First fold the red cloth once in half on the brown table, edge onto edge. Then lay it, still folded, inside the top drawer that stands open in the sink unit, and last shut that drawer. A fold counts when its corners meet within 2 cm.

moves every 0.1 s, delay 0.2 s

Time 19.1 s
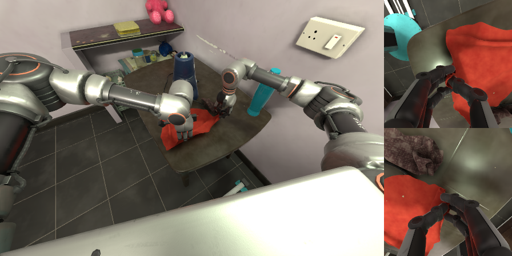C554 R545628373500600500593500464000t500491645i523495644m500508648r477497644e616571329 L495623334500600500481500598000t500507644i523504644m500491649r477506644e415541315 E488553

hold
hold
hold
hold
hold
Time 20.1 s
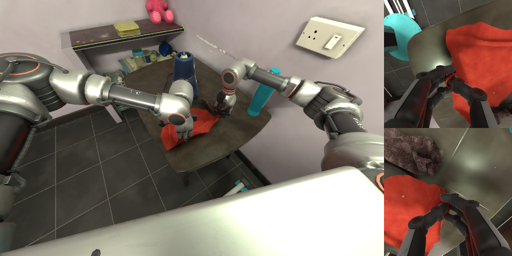C554 R545628373500600500593500464000t500492645i523495644m500508648r477497644e616571329 L495623334500600500481500598000t500507644i523504644m500491649r477506644e415541315 E488553

hold
hold
hold
hold
hold
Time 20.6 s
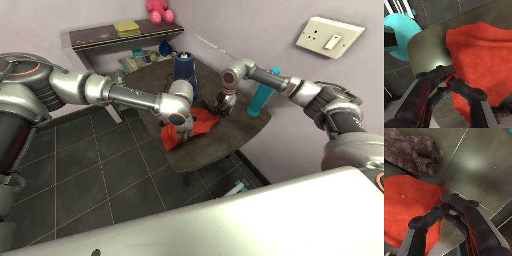C554 R545628373500600500593500464000t500492645i523495644m500508648r477497644e616571329 L495623334500600500481500598000t500507644i523504644m500491649r477506644e415541315 E488553

hold
hold
hold
hold
hold
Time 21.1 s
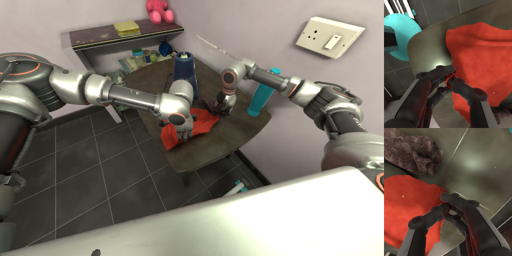C554 R545628373500600500593500464000t500492645i523495644m500508648r477497644e616571329 L495623334500600500481500598000t500507644i523504644m500491649r477506644e415541315 E488553

hold
hold
hold
hold
hold
hold
